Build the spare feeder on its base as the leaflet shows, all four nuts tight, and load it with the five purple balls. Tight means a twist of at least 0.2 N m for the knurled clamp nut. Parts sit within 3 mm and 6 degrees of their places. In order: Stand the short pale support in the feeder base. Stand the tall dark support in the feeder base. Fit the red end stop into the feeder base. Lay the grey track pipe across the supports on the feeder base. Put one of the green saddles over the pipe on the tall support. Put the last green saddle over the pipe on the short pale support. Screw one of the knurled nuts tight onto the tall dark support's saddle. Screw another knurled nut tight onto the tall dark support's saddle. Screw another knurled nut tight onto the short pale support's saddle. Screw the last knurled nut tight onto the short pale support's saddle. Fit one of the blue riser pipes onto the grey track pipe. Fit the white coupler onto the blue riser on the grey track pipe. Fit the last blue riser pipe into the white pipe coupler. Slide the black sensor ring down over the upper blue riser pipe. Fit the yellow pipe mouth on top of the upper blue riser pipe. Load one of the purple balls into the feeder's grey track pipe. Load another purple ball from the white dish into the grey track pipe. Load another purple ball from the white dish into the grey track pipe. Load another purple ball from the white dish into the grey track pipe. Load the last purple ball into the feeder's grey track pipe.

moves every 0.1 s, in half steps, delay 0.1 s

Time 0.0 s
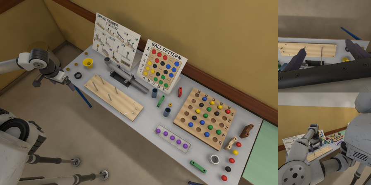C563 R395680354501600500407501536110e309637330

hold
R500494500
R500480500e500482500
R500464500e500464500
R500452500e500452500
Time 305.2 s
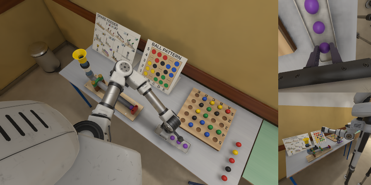C563 R540741305500600500441500419028e475651361

R431440554
R417448564
R411458569
R407464570
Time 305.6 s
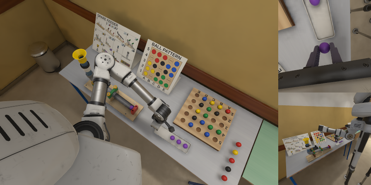C563 R523729318501600500441500419028e450640362

R405472572
R405478572e364472466
R405486572e370478456
R404494573e378482447
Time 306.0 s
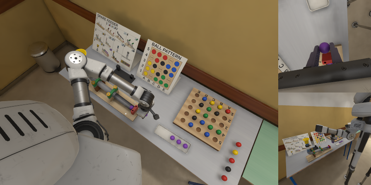C563 R503724333500600500441500419028e421633355

R404504573
R408512572
R422524562
R439534548
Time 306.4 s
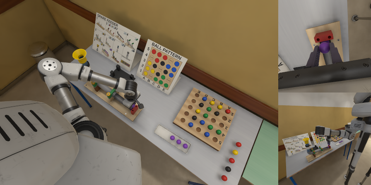C563 R484727347500600500441500419028e401632343

R464540527
R487538510
R497532503
R500524500500500500514
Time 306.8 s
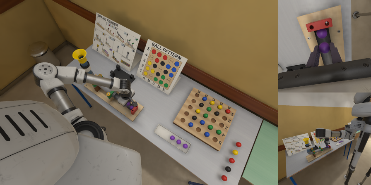C563 R479734351500600500441500419028e398636343

R500514500
hold
hold
hold
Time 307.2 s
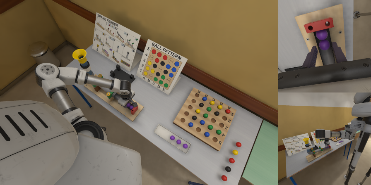C563 R479736351500600500441500419042e398637343

hold
R500482500
R504462495500500500504
R523456482
R545462465
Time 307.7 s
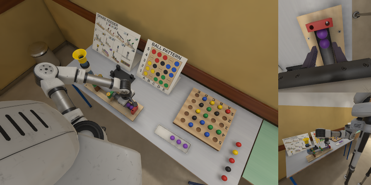C563 R479732351500600500441500419042e398635342

R575478445
R596492429
R607500420
R608502418
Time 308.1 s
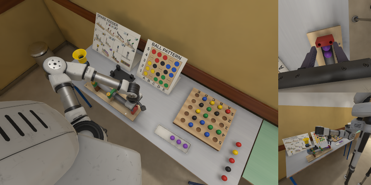C563 R496727338500600500441500419046e418635354

R607504420
R607504420
R607502420
R607502420
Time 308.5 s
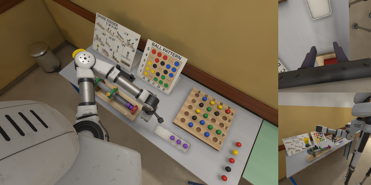C563 R516728323500600500441500419046e440639361

R607504420
R605504421
R596510429
R579518441
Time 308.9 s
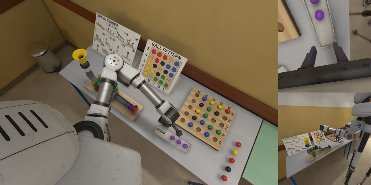C563 R539729307500600500441500419046e472644361

R549524463
R525526482
R510516495501500498500
hold
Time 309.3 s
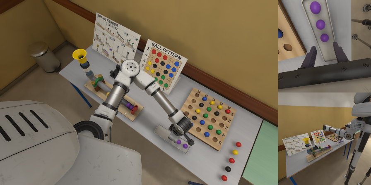C563 R551734298500600500441500419046e488649356

hold
hold
hold
hold
hold
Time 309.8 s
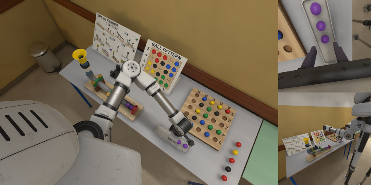C563 R551734298500600500441500419046e488649356

R499502502
hold
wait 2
R501514498
R503530497
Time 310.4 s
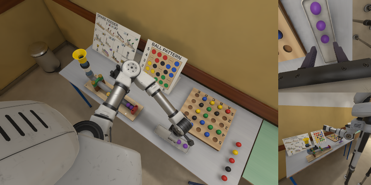C563 R551734298500600500441500419046e488649356

R503546497
R503552497
R500546497
R498532499
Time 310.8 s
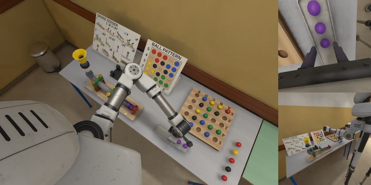C563 R552744297500600500441500419046e490655355

R500516500
R500506500
hold
R500500500500500500460
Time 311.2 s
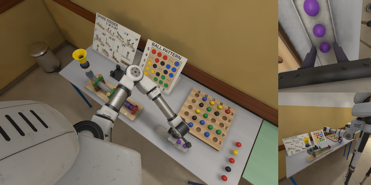C563 R552747297500600500441500419046e490656355

R500500500500500500460
R500500500500500500460
hold
R500500500500500500468
hold
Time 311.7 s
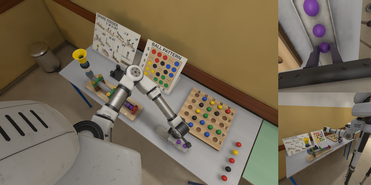C563 R552747297500600500441500419028e490656355

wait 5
R499482502
R493462505
R472446521
R448440540
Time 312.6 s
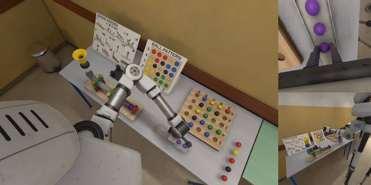C563 R551742298500600500441501419028e487652357

R424444559
R409454570e375460528
R403462572499500502500
R401466574
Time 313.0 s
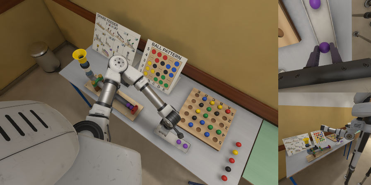C563 R534731310501600500441501419028e461643362

R400472575
R400476575
R400482575
R400486575
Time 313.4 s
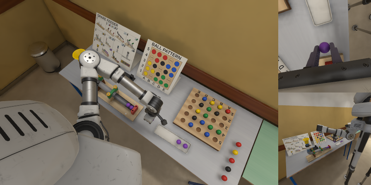C563 R513725326501600500441500420028e430635358

R400492575
R400498575
R399504577
R400510575
